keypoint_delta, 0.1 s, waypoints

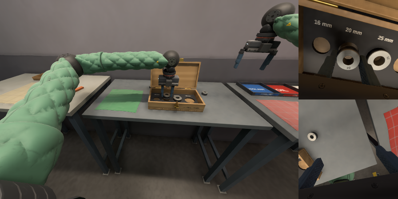R 538 161 543, 0 100 0, 96 0 -28, 110. L 108 328 529, 0 100 0, 100 0 -8, 44. Head 16 34. Camera 381, 0 57 82, 100 0 0

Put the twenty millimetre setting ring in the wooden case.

R500500500501500499501500499 L500505500486501503510501500 E499500
